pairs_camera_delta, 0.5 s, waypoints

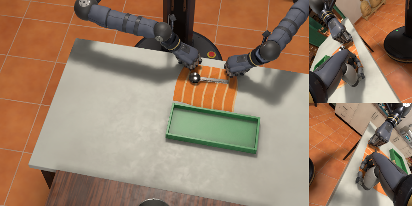R 139 -153 2028, 3 55 84, 97 18 -15, 2, tips 17 34 106, 18 59 107, 6 43 73, -10 40 65, -22 39 59. L 318 -116 2004, -2 55 84, 97 20 -11, 0, tips 17 -38 105, 19 -51 106, 7 -44 69, -10 -40 62, -21 -39 55. Base. Camera 1616, -1 -54 -84

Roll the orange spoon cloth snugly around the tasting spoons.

R: position x=-10 y=-2 z=+1 rotation rx=+0.3 ry=+0.7 rz=+0.4 grip=+16 thumb thumb_x=+0 thumb_y=-9 thumb_z=+0 index index_x=-2 index_y=+12 index_z=+0 middle middle_x=+0 middle_y=+0 middle_z=+1 ring ring_x=+0 ring_y=+0 ring_z=+1 little little_x=+1 little_y=+0 little_z=+1 | L: position x=+1 y=+3 z=+4 rotation rx=+0.7 ry=+0.0 rz=+0.2 grip=+1 thumb thumb_x=+1 thumb_y=-7 thumb_z=-3 index index_x=+1 index_y=+6 index_z=-2 middle middle_x=+0 middle_y=+0 middle_z=-5 ring ring_x=+0 ring_y=-1 ring_z=-4 little little_x=+0 little_y=-1 little_z=-4 | base forward=+0 left=+0 turn_left=+0.0
